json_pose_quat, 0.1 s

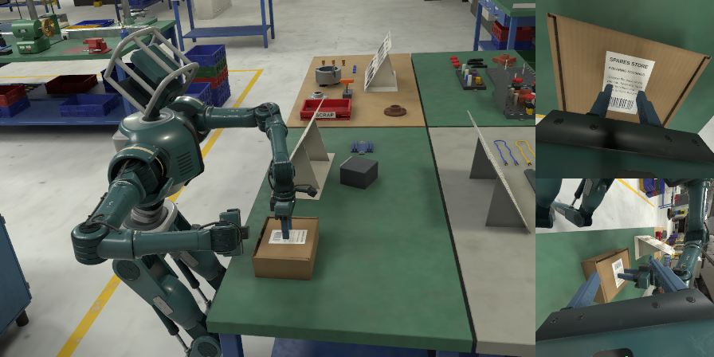R 341 -285 222, -9 88 -47, -10 46 88, 90. L 444 -97 98, 0 0 -100, -3 -100 0, 43. Base. Camera 693 -1423 986, -19 87 -46, 98 18 -8
{"right": {"position": [0.341, -0.285, 0.222], "rotation": [0.015, 0.065, -0.854, -0.516], "gripper": 0.090}, "left": {"position": [0.444, -0.097, 0.098], "rotation": [0.001, -1.000, 0.013, 0.001], "gripper": 0.043}, "base": [0.000, 0.000, 0.000]}

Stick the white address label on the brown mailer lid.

{"left": {"position": [0.444, -0.097, 0.087], "rotation": [0.001, -1.000, 0.013, -0.001]}}
